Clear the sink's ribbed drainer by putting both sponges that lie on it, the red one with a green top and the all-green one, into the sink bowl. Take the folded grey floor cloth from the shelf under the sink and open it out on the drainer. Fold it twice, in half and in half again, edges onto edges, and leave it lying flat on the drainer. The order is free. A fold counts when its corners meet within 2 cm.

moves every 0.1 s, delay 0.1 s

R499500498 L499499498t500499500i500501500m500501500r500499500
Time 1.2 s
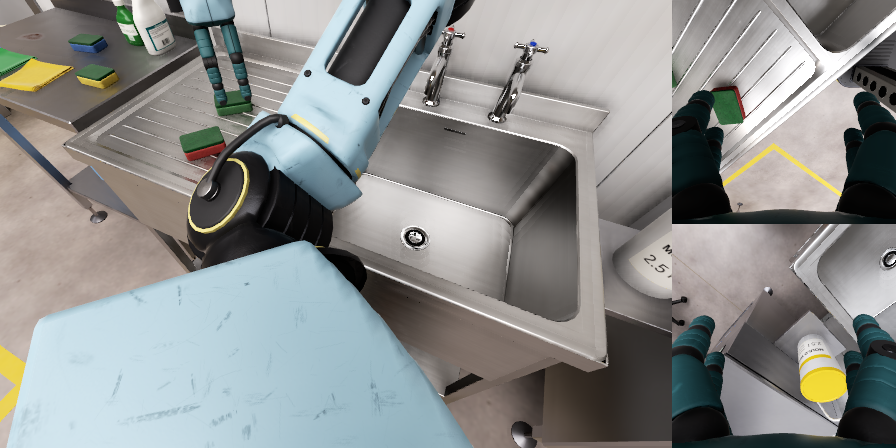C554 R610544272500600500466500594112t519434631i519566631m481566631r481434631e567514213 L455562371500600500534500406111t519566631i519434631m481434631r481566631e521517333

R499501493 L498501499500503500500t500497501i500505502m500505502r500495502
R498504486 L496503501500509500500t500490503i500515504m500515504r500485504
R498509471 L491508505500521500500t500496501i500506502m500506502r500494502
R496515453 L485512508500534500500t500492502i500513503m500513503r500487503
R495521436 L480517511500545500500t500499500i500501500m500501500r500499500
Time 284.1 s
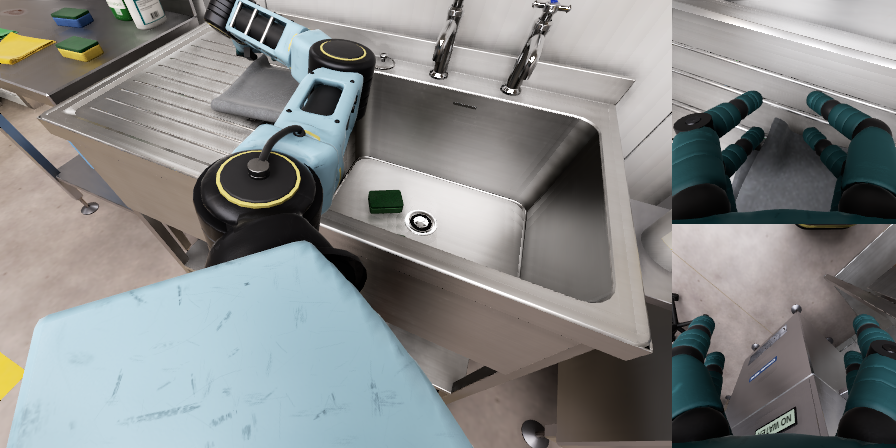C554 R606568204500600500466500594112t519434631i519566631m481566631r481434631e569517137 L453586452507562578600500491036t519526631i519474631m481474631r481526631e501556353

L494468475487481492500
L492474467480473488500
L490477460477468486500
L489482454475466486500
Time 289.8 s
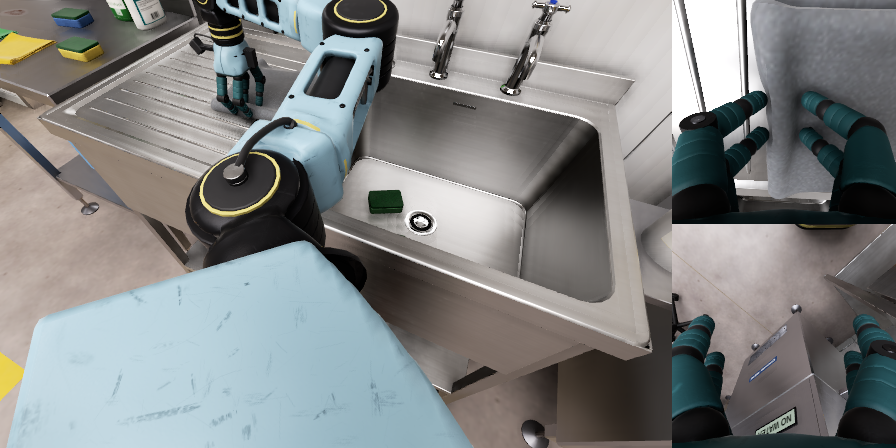C553 R606567204500600500466500594112t519434631i519566631m481566631r481434631e568517138 L450595403500600500535500594025t518521631i519480631m481480631r481521631e506543352

L501500502t500494500i500505500m500505500r500495500
L501500502t500494500i500506500m500505500r500495500
L501500502t500494500i500506500m500505500r500495500
L500500502t500494500i500506500m500505500r500495500
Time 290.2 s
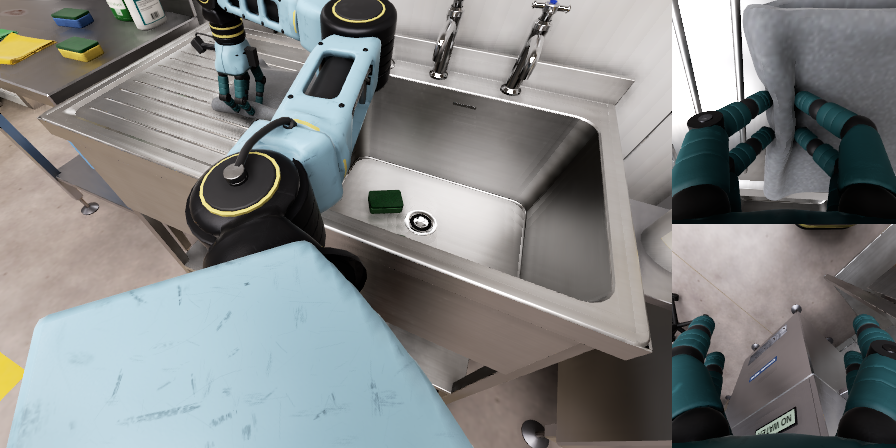C553 R605567204500600500466500594112t519434631i519566631m481566631r481434631e568517138 L450595404500600500534500594014t518515632i519484632m481484631r481517631e506543352

L500500503t500493499i500507499m500506500r500495500
L501500503t500492499i500508499m500506500r500495500
L501500503t500498499i500503499m500507499r500494500
Lm500508499r500494500
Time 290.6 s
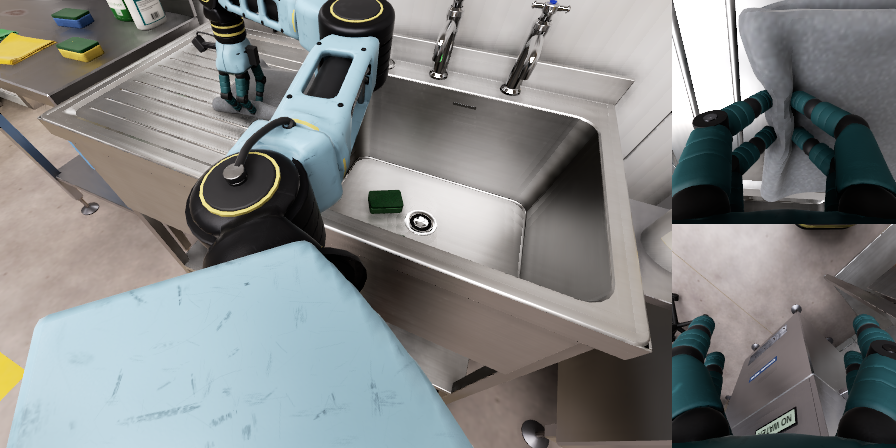C553 R605567204500600500466500594112t519434631i519566631m481566631r481434631e568517138 L450595405500600500534500594011t518512632i519485633m481486633r481513632e505543352

Lm500507498r500493499
Lm500504498r500495499
Lt500493498i500512496m500512495r500491496
Lt500488495i500519492m500520491r500484492
Lt500485493i500524489m500525488r500479489
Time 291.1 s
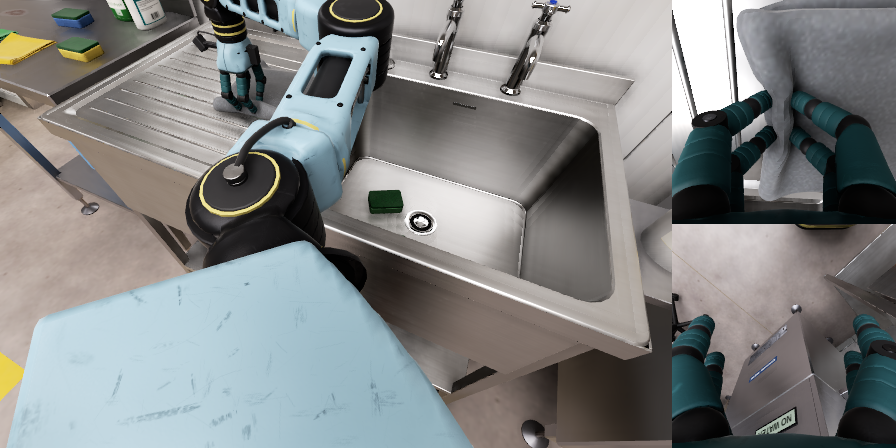C553 R606567205500600500466500594112t519434631i519566631m481566631r481434631e568517138 L450595405500600500534500594008t518511631i519487632m481488632r481510631e505543353

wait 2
L499499498
L499497497
L497496493
L496496488
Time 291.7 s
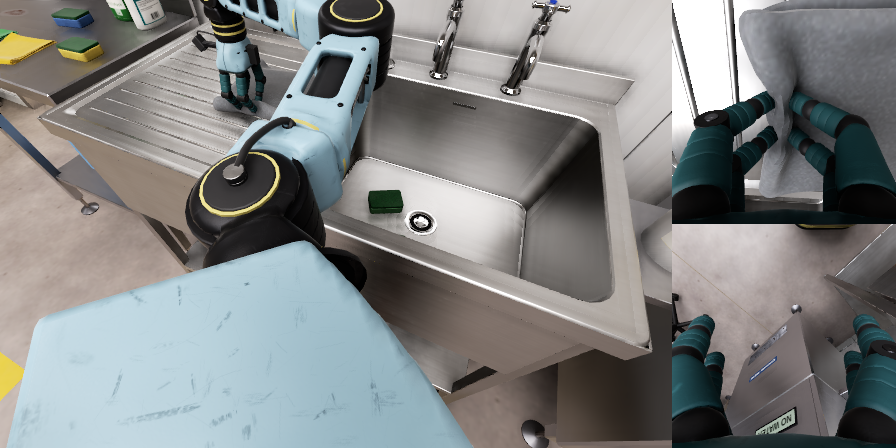C553 R606567205500600500466500594112t519434631i519566631m481566631r481434631e568517138 L450594405500600500534500594005t518510630i519488631m481488632r481510631e506543352

L494498484
L493499482
L494500484
L495500488
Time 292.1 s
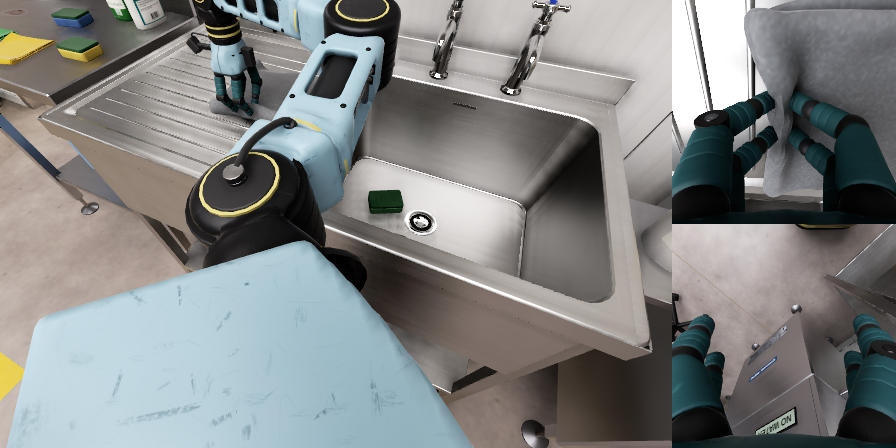C553 R606569207500600500466500594112t519434631i519566631m481566631r481434631e569518140 L448595402500600501534500594005t518510630i519488631m481488632r481510631e507544354

L497500492
hold
hold
hold
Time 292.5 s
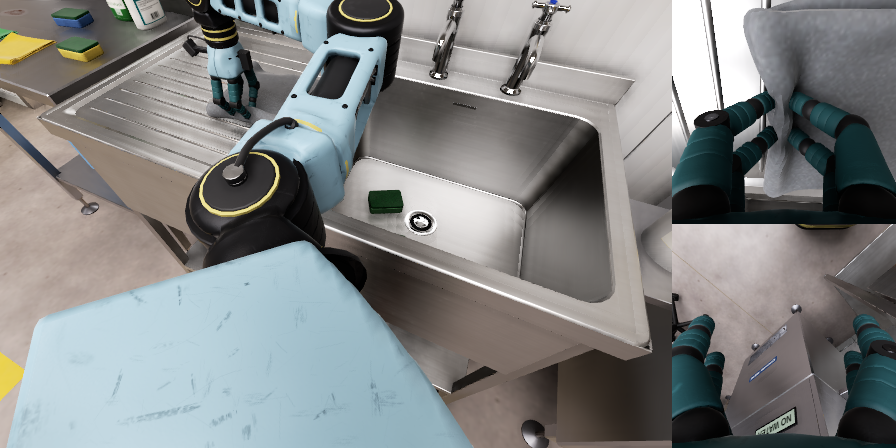C553 R606569207500600500466500594112t519434631i519566631m481566631r481434631e569518140 L447596400500600500534500594005t518510630i519488631m481488632r481510631e508544354

hold
Li500520490
L499499498t500488495m500522489r500482491
L499498497t500492497i500515493m500517492r500487494
L498498496t500501499i500504497m500504496r500498498
L498497495t501507500i500495499m500495498r500507500
L498497495
L498494494t500512500i500489499m500489499r500513500
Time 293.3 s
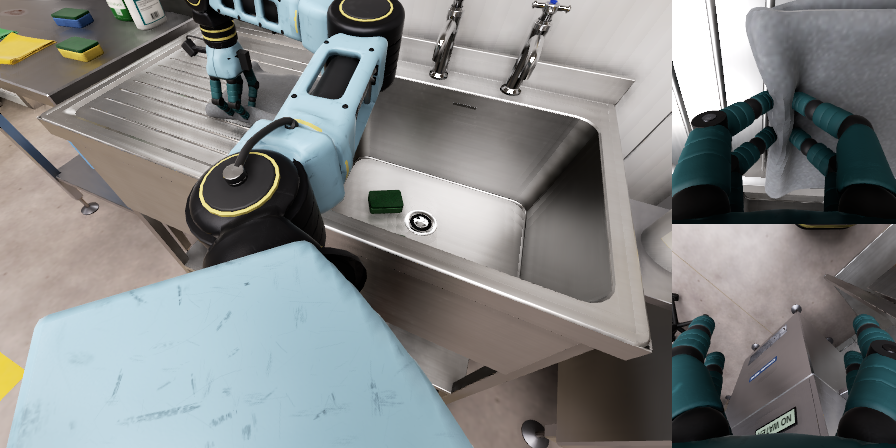C553 R606569207500600500466500594112t519434631i519566631m481566631r481434631e569518140 L447595399500600500534500594014t519515631i519485631m481485631r481514631e508544354

L498488495i500491500r500511500
L498476496t500505500i500495500m500494500r500506500
L500464499501500501500
L506459508503501507500r500499500
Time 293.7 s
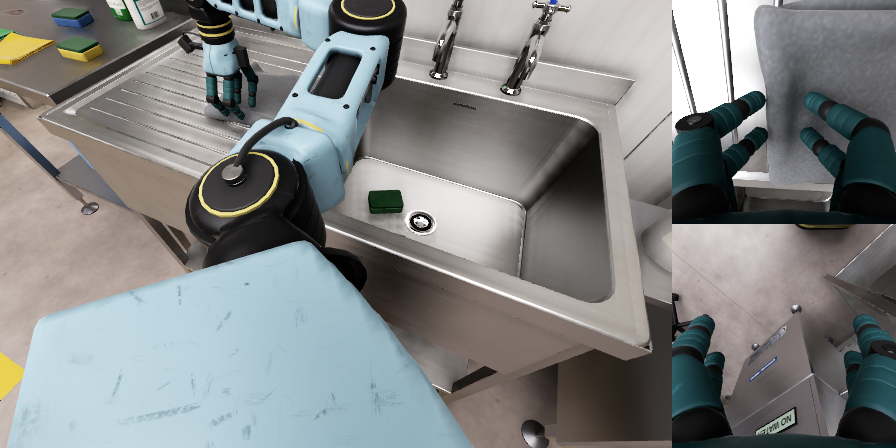C553 R606569207500600500466500594112t519434631i519566631m481566631r481434631e569518140 L447591398500600500534500594031t519524631i519476631m481476631r481524631e508542353

L514460518506502515500t500503500i500497500m500497500r500503500
L523467532510504524500
L530474542514505531500
L534480549516506536500
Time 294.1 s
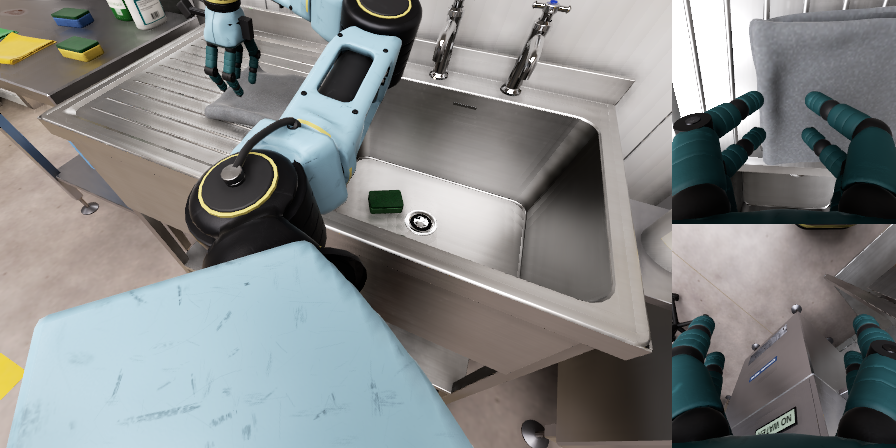C553 R606569207500600500466500594112t519434631i519566631m481566631r481434631e570518140 L451579405483598507536499593035t519526631i519474631m481474631r481526631e516544350

L535483552517506538500t500503500i500497500m500497500r500503500e533544481
L535485552517505537500e523547484
L533487549516505534500r500502500
L527491539513505528500
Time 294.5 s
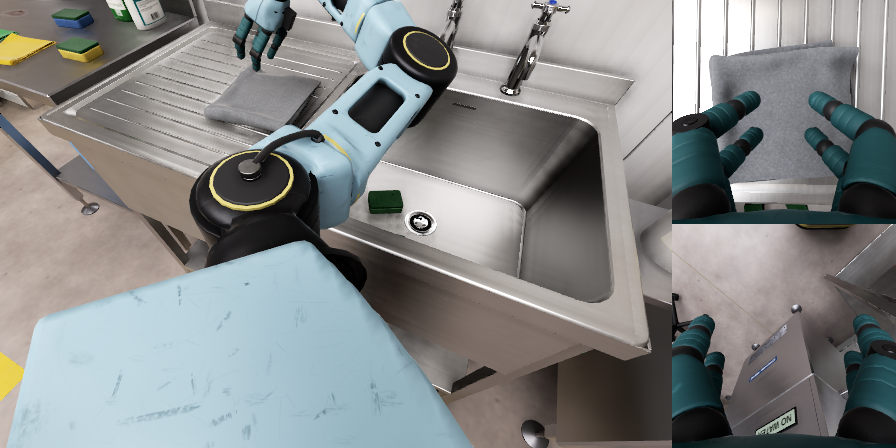C553 R605567204500600500466500594112t519434631i519566631m481566631r481434631e568517137 L461571419448582525542500591041t519529631i519472631m481472631r481529631e524555343

L519493528510504520500
L511496516506503512500
hold
hold
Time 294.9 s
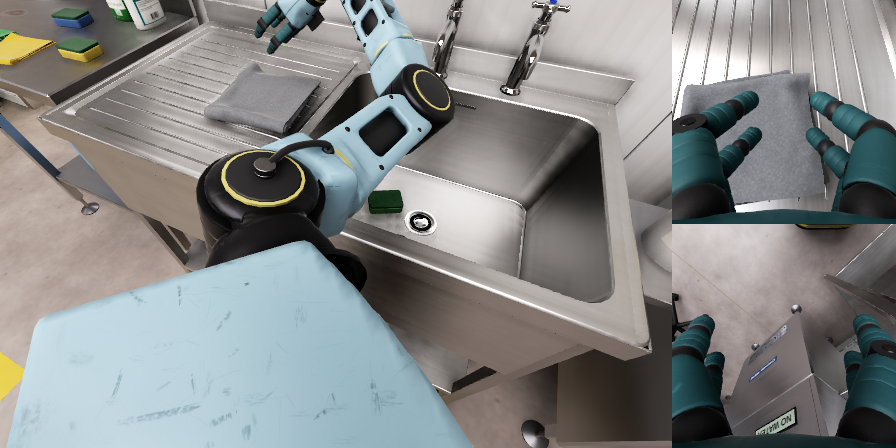C553 R607567207500600500465500594112t519434631i519566631m481566631r481434631e571516140 L467569430432566534545500589041t519529631i519471631m481471631r481529631e525561344

hold
hold
hold
L496500494499500497500
L492501488497499493500
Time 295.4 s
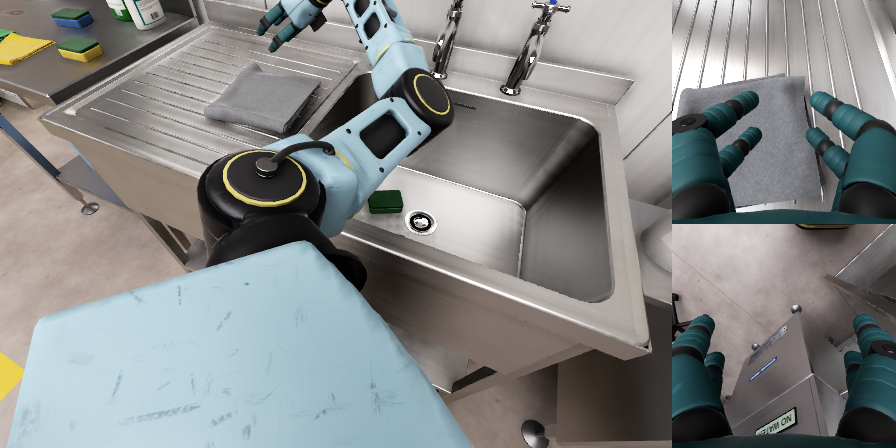C553 R605567204500600500466500594112t519434631i519566631m481566631r481434631e568517137 L467569429432565535546500589041t519529631i519471631m481471631r481529631e525561341

L484503476493498485500
L477505465489498477500
L471508455486497470500
L468509450484497466500
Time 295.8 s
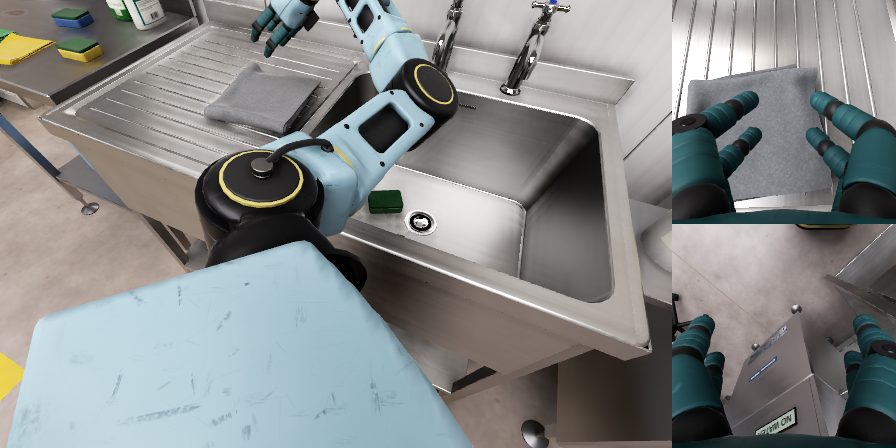C553 R607567207500600500465500594112t519434631i519566631m481566631r481434631e571516140 L463570423443577528544500590041t519529631i519471631m481471631r481529631e525554344

L466511447483497463500
L466512447482497463500
L468515450483497465500
L472520456485497469500
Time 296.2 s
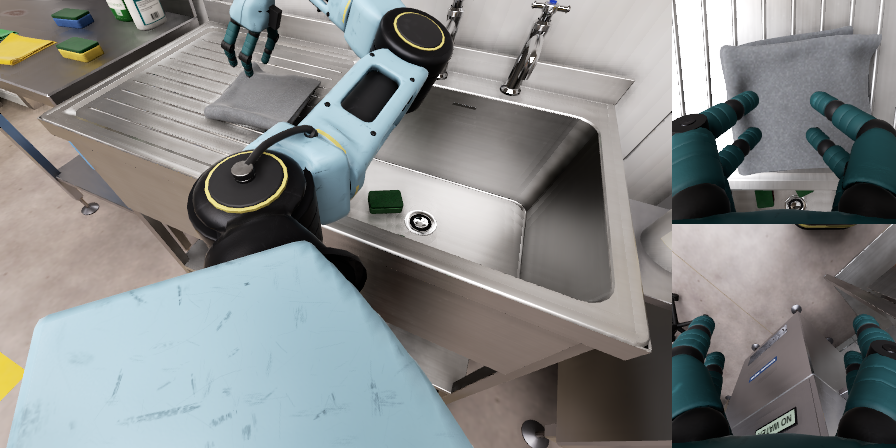C553 R605567204500600500466500594112t519434631i519566631m481566631r481434631e568517138 L453574406476596512542499591042t519529631i519471631m481471631r481529631e515541348

L479527466489498478500
L486533476
L492530485
L496523491
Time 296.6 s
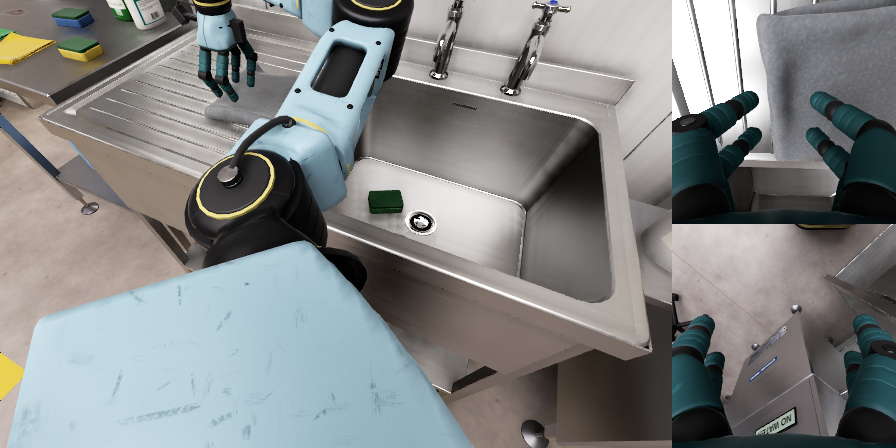C553 R606569207500600500466500594112t519434631i519566631m481566631r481434631e570518140 L447585397499600500539500592042t519529631i519471631m481471631r481529631e509541353

L498513495
hold
hold
hold
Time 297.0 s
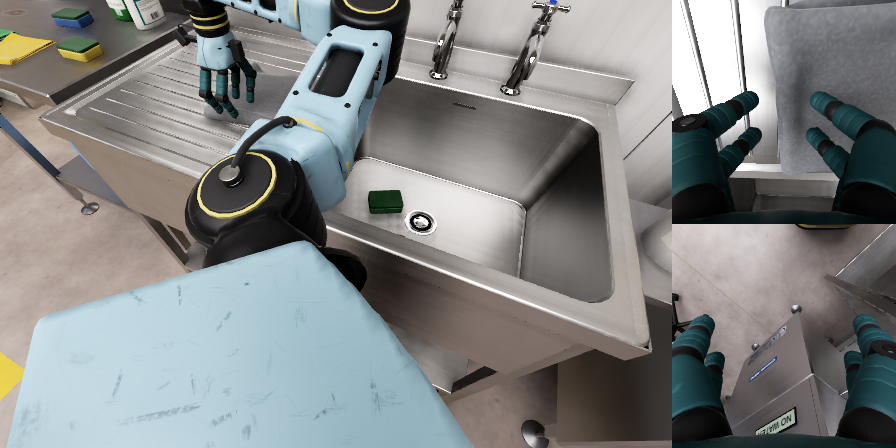C553 R605567204500600500466500594112t519434631i519566631m481566631r481434631e568517138 L446588394500600500540500592042t519529631i519471631m481471631r481529631e509540350

hold
L500501500
L500503501
L501505502
L501505502501500499500
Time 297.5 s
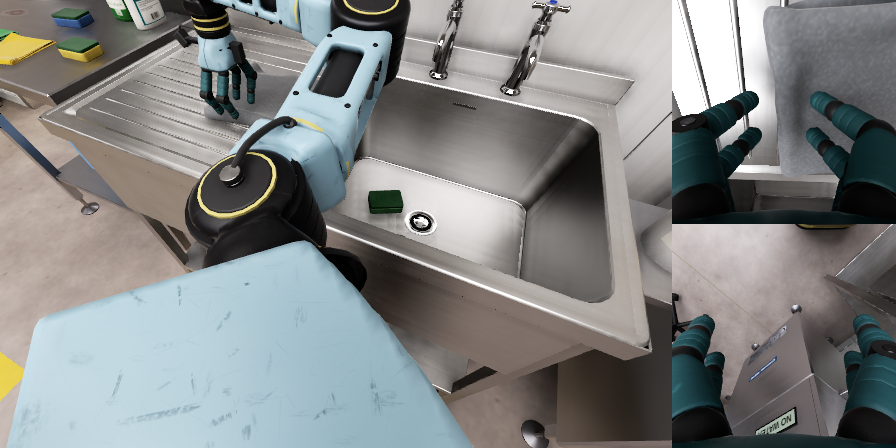C553 R606567204500600500466500594112t519434631i519566631m481566631r481434631e568517138 L447589394499600500540501592042t519529631i519471631m481471631r481529631e509540351

L501506502
L501506502
L501506502
L501506501
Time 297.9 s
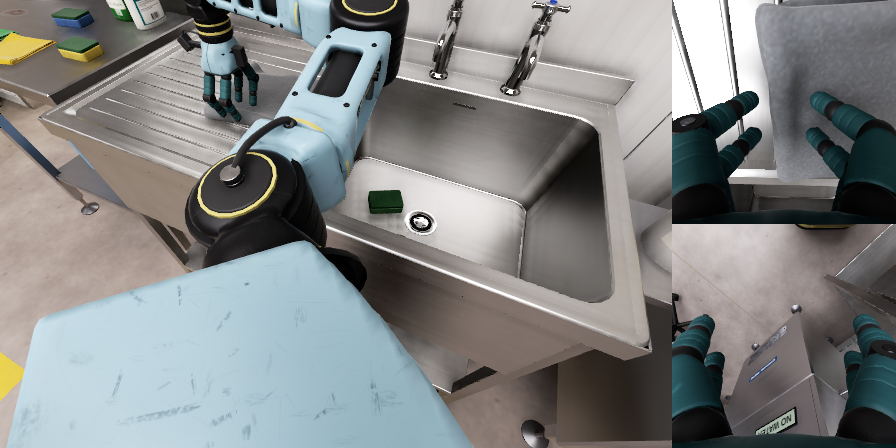C553 R606569207500600500466500594112t519434631i519566631m481566631r481434631e569518140 L447593397500600500539500592042t519529631i519471631m481471631r481529631e509542353

L500506500
L500507500
L499507499e500506501
L499507499
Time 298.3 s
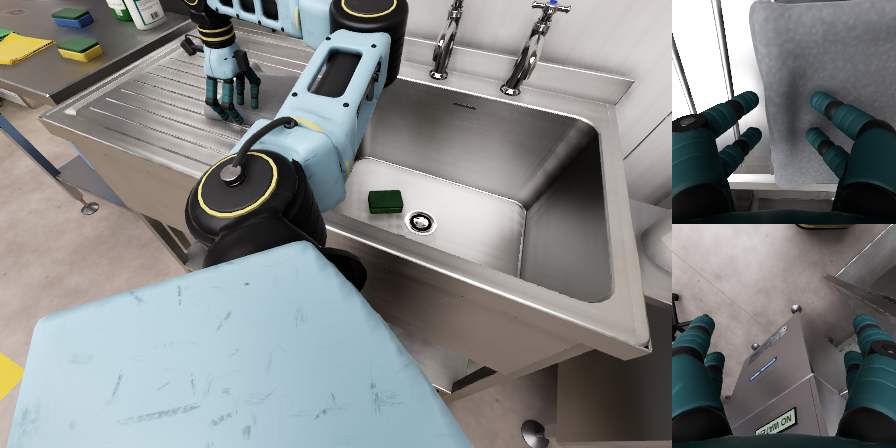C553 R606569207500600500466500594112t519434631i519566631m481566631r481434631e569518140 L447595398500600500539500592042t519529631i519471631m481471631r481529631e509543353

L499507499
L500507499
L500507499
L500507499
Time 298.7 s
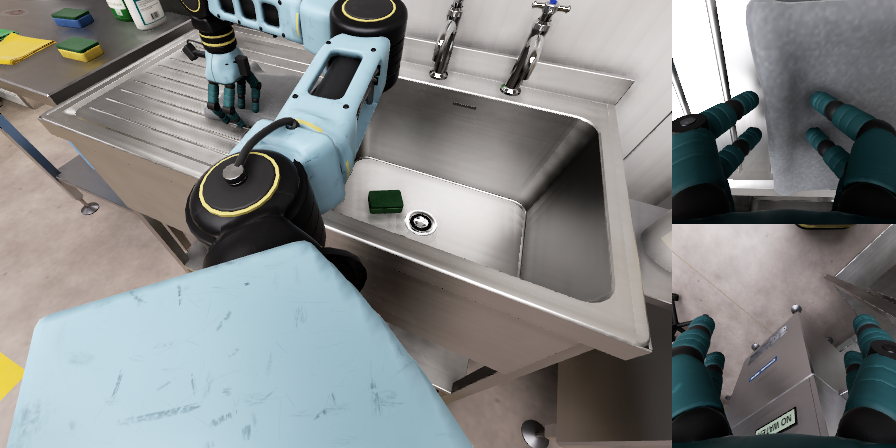C553 R606567204500600500466500594112t519434631i519566631m481566631r481434631e568517138 L447595396500600501540499592041t519529631i519471631m481471631r481529631e509543351

L499499499
Lt500500501
hold
hold
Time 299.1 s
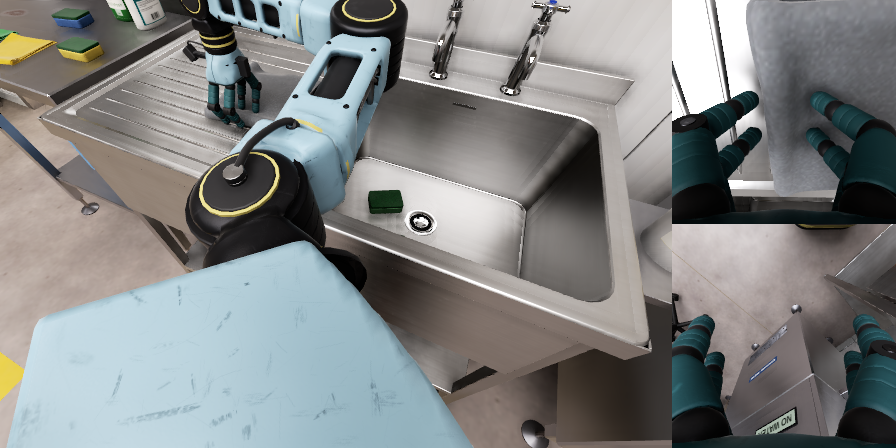C553 R606567205500600500466500594112t519434631i519566631m481566631r481434631e568517138 L447595396500600501540499592041t519529631i519471631m481471631r481529631e509543351

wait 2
L500500500t500496500i500503500m500503500r500497500
L500500501t500494500i500504501m500504501r500496501
L501500502r500496500
L501500502t500494499i500504500m500504500r500495500
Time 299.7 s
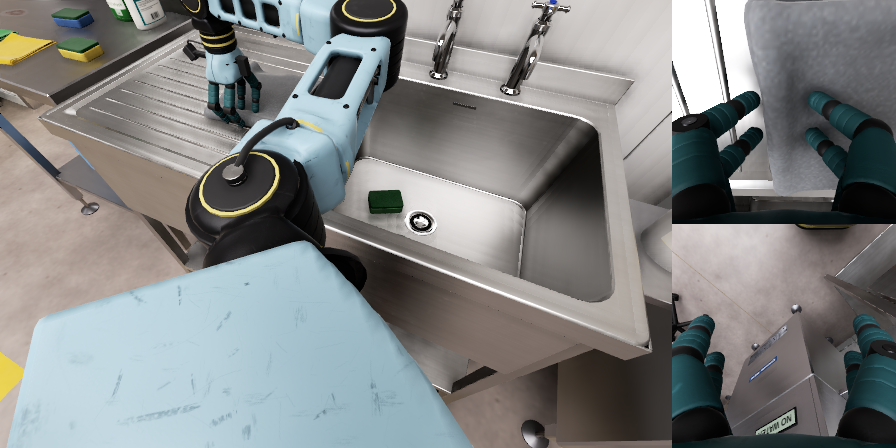C553 R606567205500600500466500594112t519434631i519566631m481566631r481434631e568517138 L448595396500600501540499592035t519526631i519474631m481474631r481527631e509543351

L501500502t500494500i500505500m500505500r500495500
L500500502i500506500m500506500r500495500
L500500502t500495500i500505500m500505500r500495500
L500500502t500494500i500506500m500505500r500495500
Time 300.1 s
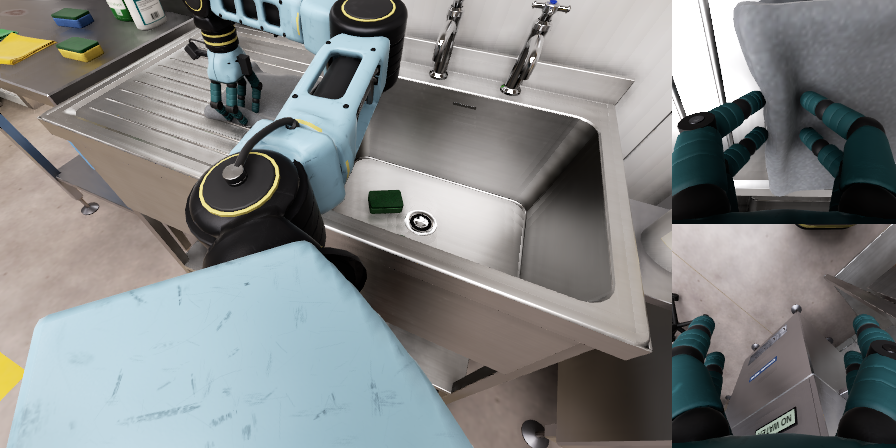C553 R606567204500600500466500594112t519434631i519566631m481566631r481434631e568517138 L448595397500600501540499592025t519520631i519479631m481479631r481522631e509543351

L501500502t500494500i500506500m500506500r500495500
L501500503t500494500i500506500r500495500
Lt500494500i500506500m500506500r500495500
L500501502t500493499i500506499m500506499r500495500
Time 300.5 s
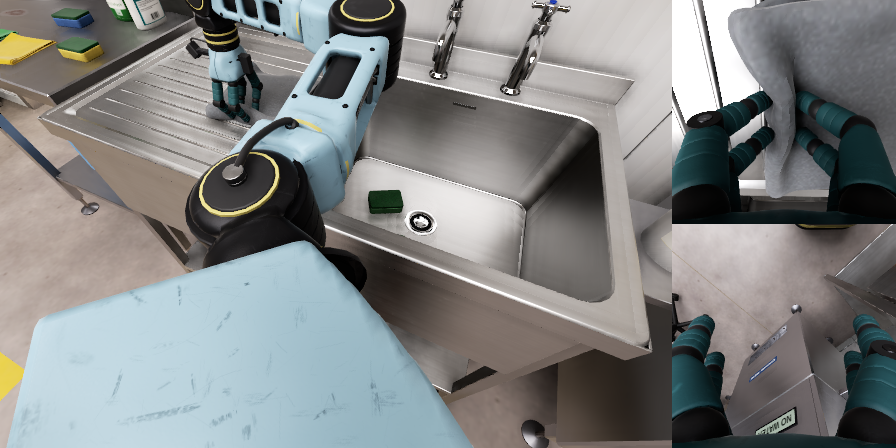C553 R605567204500600500466500594112t519434631i519566631m481566631r481434631e568517138 L449595398500600501540499592014t519514632i519484632m481484631r481517631e508543351

L500501502t500493499i500507499m500506499r500495500
L500501503t500493499i500507499m500506500r500495500
Lt500499499i500503499r500494500
L500501501m500507499
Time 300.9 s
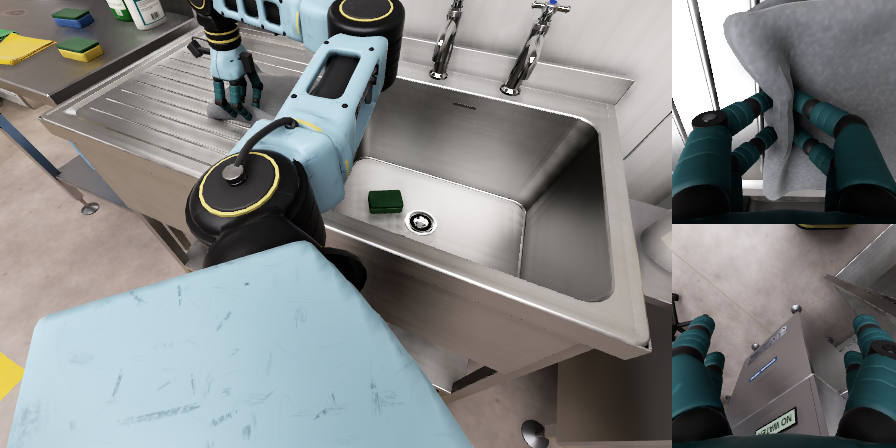C553 R606567204500600500466500594112t519434631i519566631m481566631r481434631e568517138 L449595399500600501540499592009t518510632i519485633m481487632r481514632e508543351

Lm500503498r500493499
Li500503499r500492499
Lt500494498i500510496m500511495r500490496
Lt500490496i500517493m500520492r500484492
Lt500486493i500523489m500526488r500479488
